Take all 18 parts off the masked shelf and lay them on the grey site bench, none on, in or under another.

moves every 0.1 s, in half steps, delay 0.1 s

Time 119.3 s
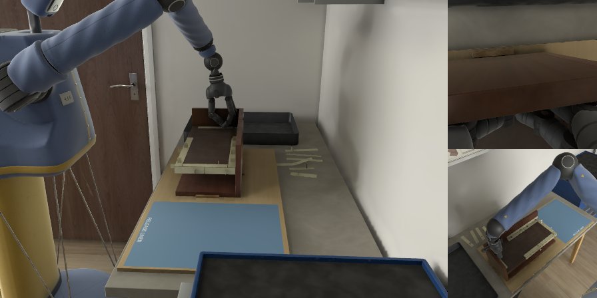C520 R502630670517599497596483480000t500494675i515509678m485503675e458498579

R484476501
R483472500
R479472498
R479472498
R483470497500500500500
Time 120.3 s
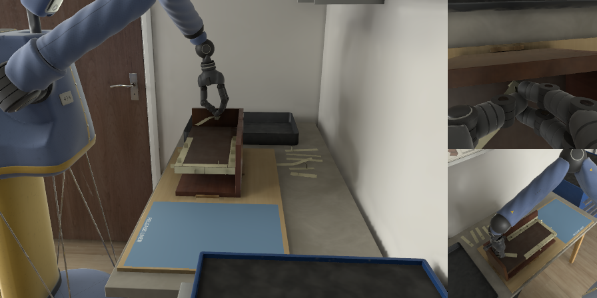C520 R494616670517598497596483480000t500495674i515504676m485503675e452488575

R475450503
R478438503t500519490
R485432503
R492442503
R497462502
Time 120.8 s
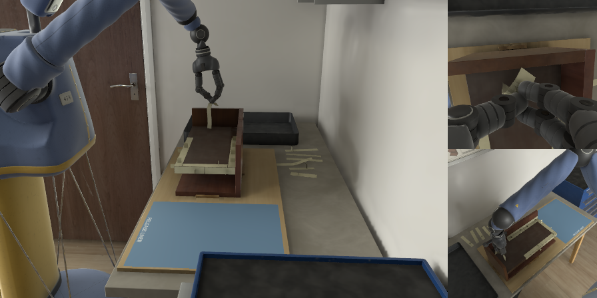C520 R489602670517598497596482480000t500495674i515504676m485503676e446481573

R498482501
Rt500519489
hold
hold
R498486501t500515492i500489496m500490496
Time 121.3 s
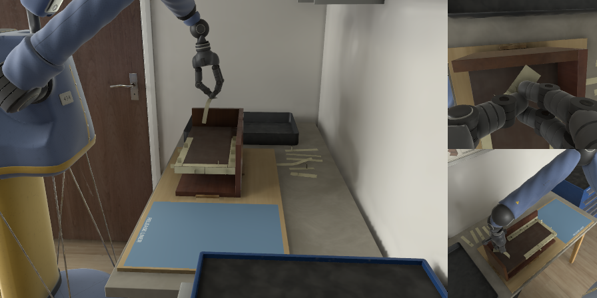C520 R489598670517599497596483480000t500495674i515504676m485504676e445479573

R500470500500502500500t500512494i500492497m500492497
R505452497502510499500t500510495i500493498m500494498
R511440492503522498500t500509495i500494497
R521434485506534498500t500509496i500495498m500495498
R530434479510546498500t500508496e477474484
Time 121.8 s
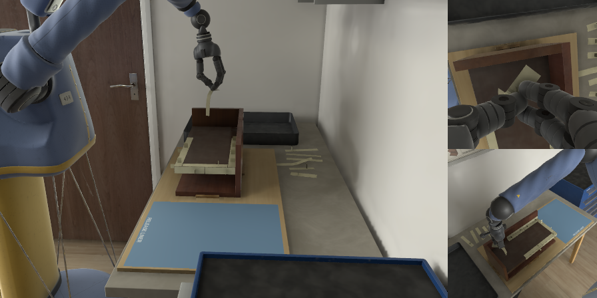C520 R492586668517598497592483465000t500495675i515505677m485504676e441474570

R539444473512556496500i500496498m500496498e474472484
R546456468512560496500t500508496e491490480
R553472463512562496500i500496499
R557484463514560495500t500507497i500496499m500496499
R560492460514560495500e519522472
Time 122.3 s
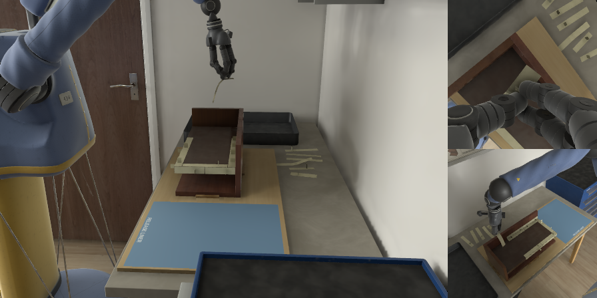C520 R506576658519598499559488420000t500495675i515505677m485505676e439473562

R557498460514560495500e505506482
R557504460514562495500e507508483
R556508461514560495500e521524478
R559516462515562497500t500508496
R557520460515562497500
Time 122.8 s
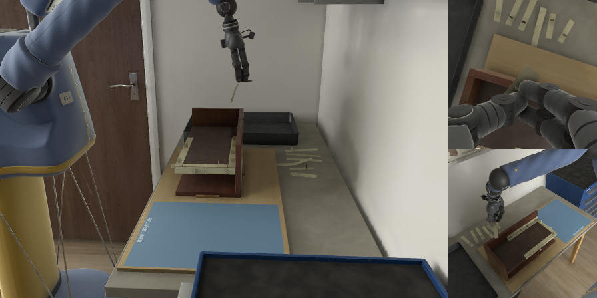C520 R521577648522598500511498401000t500494675i515505678m485505677e442475557

R557520460515560497500
R555522464515560497500
R554524465517560496500
R554526465517560496500
R554526462517560496500e524540478
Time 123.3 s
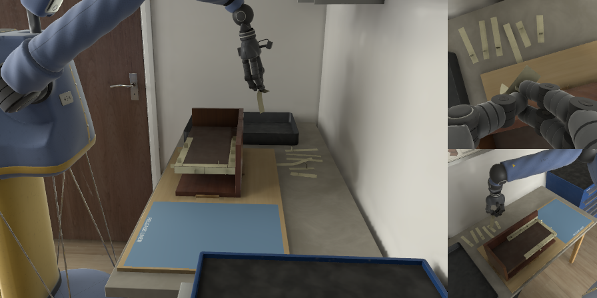C520 R537584637524597502455513412000t500495675i515505678m485505677e450487549

R554530465516560499500e513522491
R554530465518560497500e515524490
R550532467518560497500
R553534463518560497500
R553534463519560499500
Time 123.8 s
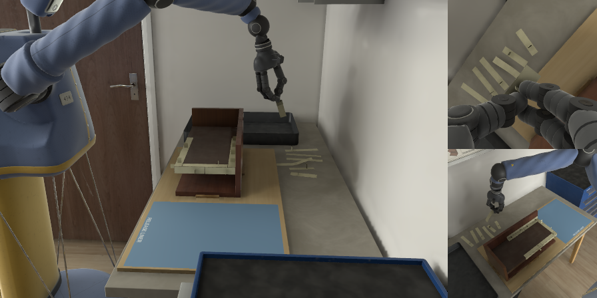C520 R553594625527596503413526458000t500495675i515505678m485505677e456498543

R550534467519558499500i500497499
R552536469518560497500
R550538470518560497500
R550540467520560498500
R550540467520560498500e521558485
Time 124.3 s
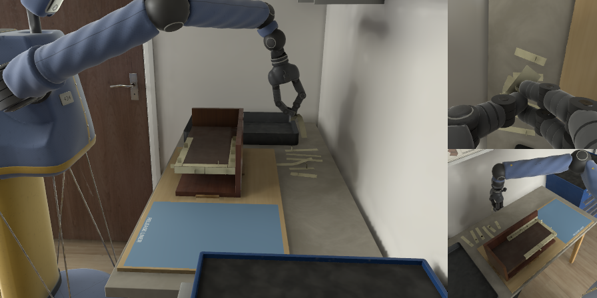C520 R566604617529596504405528510000t500495675i515506678m485505677e462510539

R549540468519560499500e520556493
R548542471520558501500e522558500
R548544471522558500500
R548548471519554499500
R550554470516546499500
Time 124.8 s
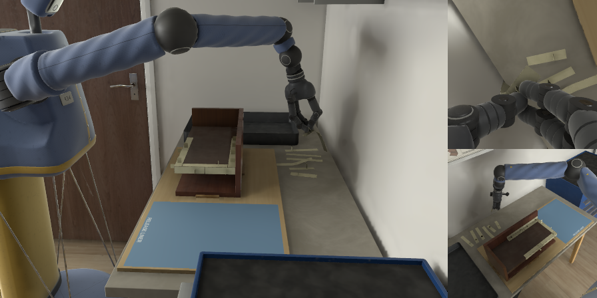C520 R580616608531595506425521563000t500495675i515506678m485505677e467524537

R551560475513536498500
R546560478509522499500
R530562484504510502500
R509560491502502506500
R486556498501500512500
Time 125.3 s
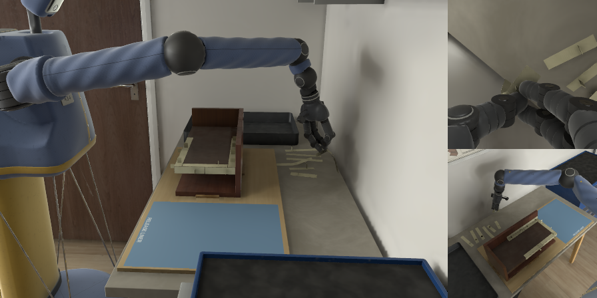C520 R591634601530595507442513581000t500495675i515506678m485505677e471539539

R470554502499500516500
R462554505500498517500
R456554506501498519500
R456550504501498519500e509532528
R459546504501500519500i500498500e508526533
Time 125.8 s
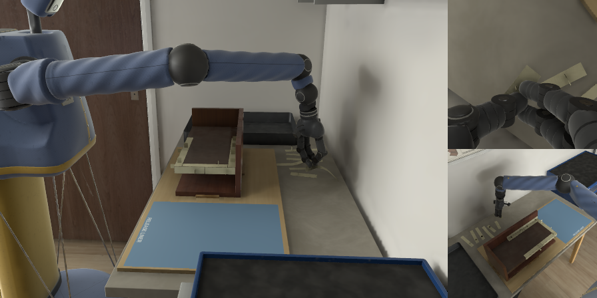C520 R581650601514599508440502580000t500495675i515506678m485505677e474549543

R466540504501500516500e508518536
R471532503500498514500e505510531
R475522503500498510500t500506497i500497498e505508528
R480518502499500508500i500495498e504516524
R485514503499500506500m500495498
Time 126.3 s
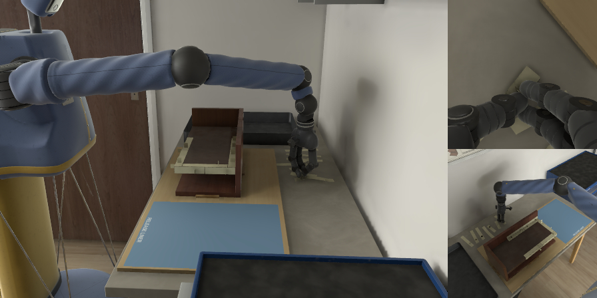C520 R574659602503600509440495580000t500495675i515506678m485505677e475551547

R491508501501500504500i500497499
hold
R496498501
Rt500505498m500496499
Ri500498499m500497499
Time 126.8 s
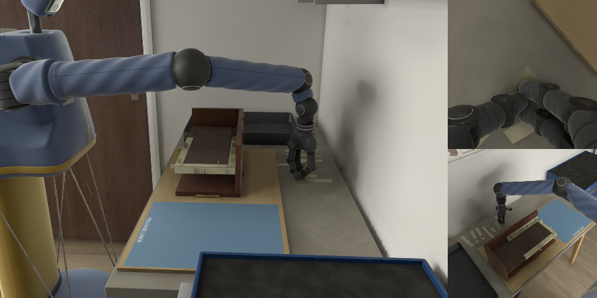C520 R573661602501600509440493580000t500494675i515506678m485505677e475552548

Rt500502499i500499499m500499499
Rt500501500i500499500m500499500
Rt500499500i500501500m500501500
Rt500498500i500502500m500502500
Rt500497500i500504500m500503500
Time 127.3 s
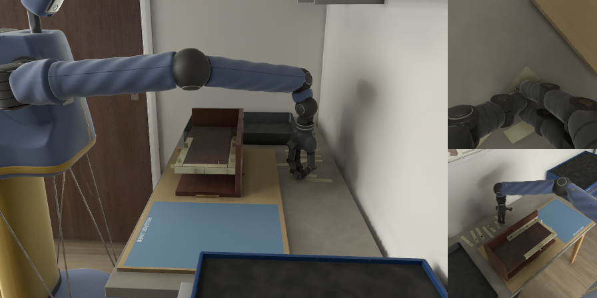C520 R573661602501600509440493580000t500493676i515507678m485505677e475552548

Rt500496500i500505500m500505500
Rt500485501i500515500m500513501
Rt500479501i500515500m500516501
hold
Rt500493500
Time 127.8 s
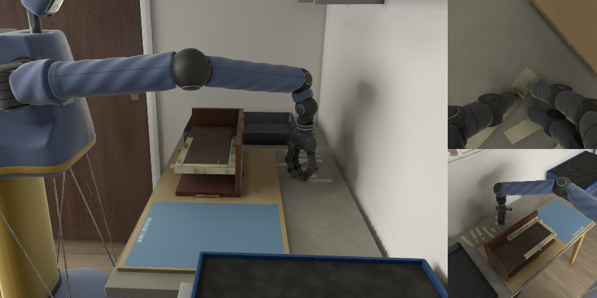C520 R573661602501600509440493580025t500474677i515522678m485521678e475552548

hold
Rt500502500
Rt500502500m500501500
R497496502
R497494502
R496492501
R494488502
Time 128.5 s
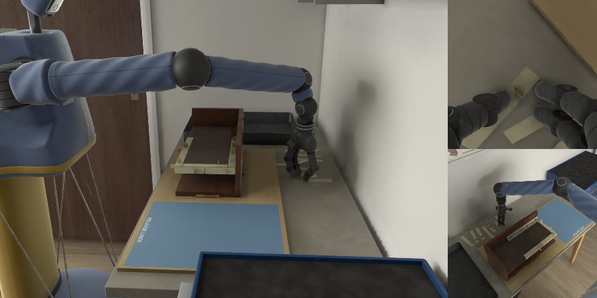C520 R573660602501600509440493580027t500474676i515524678m485524678e475551548

R490478502
R484466501e497476500
R477454502500502500500e492458489
R470444502499506498500e491458480
R464432501499508498500e487454470
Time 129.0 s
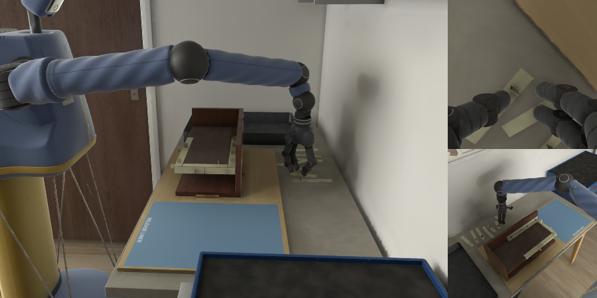C520 R570654602501600509441494580027t500475676i515524678m485524678e473545544

R457424501500510500500e480440468
R448416502502512499500e476432463
R440410505502512499500e473436458
R435410504500512500500e468428464
R432414504500512500500e466432465
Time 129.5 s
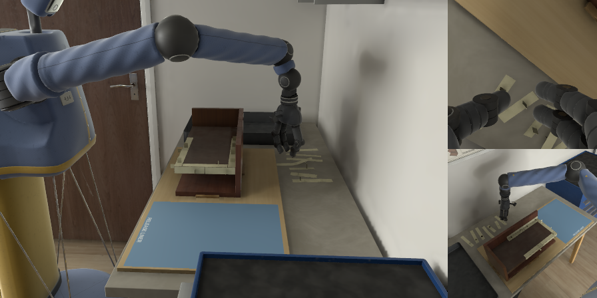C520 R558634602504600509449495586027t500475676i515524678m485524678e467527532

R427418507500514500500e467448460
R422424508502514499500e462440463
R419430506502512499500e458432468
R412434507500512500500e460448464
R408444511501512502500e465466461
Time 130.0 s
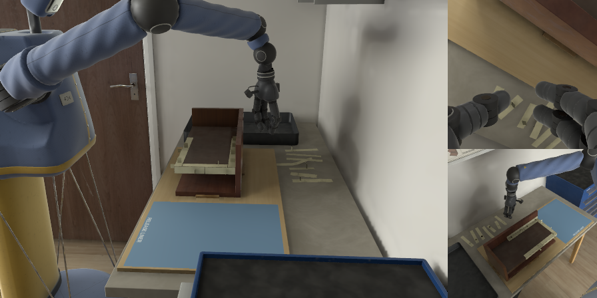C520 R539613603508599508460496591027t500475676i515524678m485524678e455507520

R405454510501514502500
R403466511502514499500
R402484513502512499500e467474467
R406508512500512500500e471468479
R419530513501512502500e486492483
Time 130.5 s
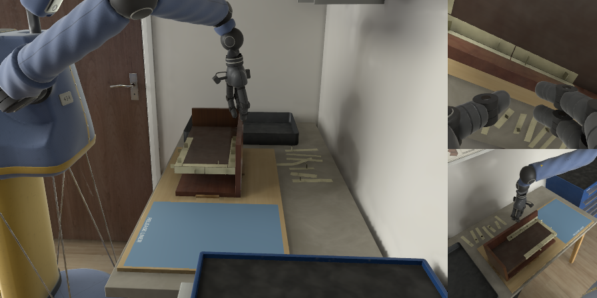C520 R514603606512599508471496596027t500475676i515524678m485524678e445499509

R445554512501510502500e506522484
R471568508501506502500e519540489
R492564506e523542491
R502552503e519534496
R507532503502502499500
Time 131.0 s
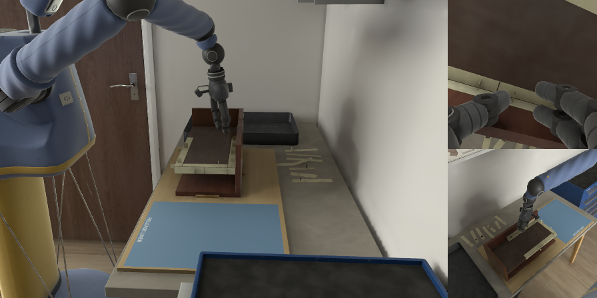C520 R502618608512599508478495598027t500475676i515524678m485524678e447503507

R504516502
R501504502500500500500
R498500501
hold
hold
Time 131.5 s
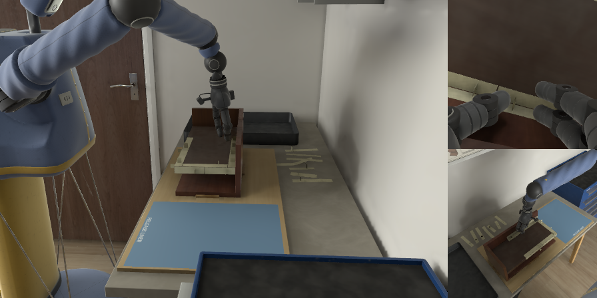C520 R502622608512599508479495598027t500475676i515524678m485524678e447505507

R501502502t500504500i500495500m500496500
R506510501i500494500m500495500
R510522500t500505500m500495500
R514528500t500505500i500494500m500495500
R514528500t500504500i500494500m500495500
